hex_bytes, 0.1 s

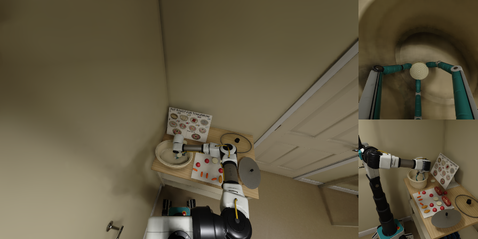R 0 1173 480, 3 100 0, -100 3 1, 47, tips 0 -27 198, 28 15 199, -27 15 199. Base. Camera 1196, 0 79 61, 100 0 0

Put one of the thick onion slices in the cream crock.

7FF8008098007F0802D12800800800800800800800800800800800800
